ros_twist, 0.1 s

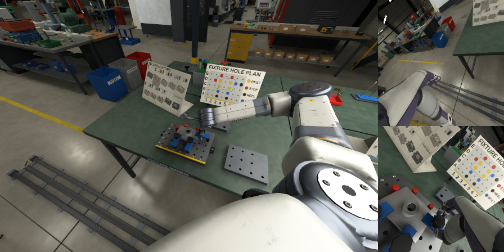R 501 -325 954, 0 1 -100, 77 -63 -1, 27, tips 14 25 124, 24 68 125, 5 66 125, -10 43 56, -22 42 51. L 411 463 1217, 0 0 -100, -100 0 0, 96, tips 15 12 123, 21 -106 124, 4 -106 125, -13 -107 122, -28 -104 102. Base. Head -28 47. Camera 120 -38 1493, 61 -32 -73, -47 -88 0

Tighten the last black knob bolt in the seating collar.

right_twist: {linear: {x: -0.004, y: 0.002, z: 0.010}, angular: {x: 0.02, y: 0.03, z: -1.62}}
right_gripper: {position: 0.012}
right_thumb: {thumb_x: 0.000, thumb_y: 0.000, thumb_z: 0.000}
right_index: {index_x: 0.000, index_y: 0.000, index_z: 0.000}
right_middle: {middle_x: 0.000, middle_y: 0.000, middle_z: 0.000}
right_ring: {ring_x: 0.000, ring_y: 0.000, ring_z: 0.000}
right_little: {little_x: 0.000, little_y: 0.000, little_z: 0.000}
left_twist: {linear: {x: 0.000, y: 0.000, z: 0.000}, angular: {x: 0.00, y: 0.00, z: 0.00}}
left_gripper: {position: 0.096}
left_thumb: {thumb_x: 0.000, thumb_y: 0.000, thumb_z: 0.000}
left_index: {index_x: 0.000, index_y: 0.000, index_z: 0.000}
left_middle: {middle_x: 0.000, middle_y: 0.000, middle_z: 0.000}
left_ring: {ring_x: 0.000, ring_y: 0.000, ring_z: 0.000}
left_little: {little_x: 0.000, little_y: 0.000, little_z: 0.000}
cmd_vel: {linear: {x: 0.000, y: 0.000}, angular: {z: 0.00}}
head: {pan: 0.00, tilt: 0.00}
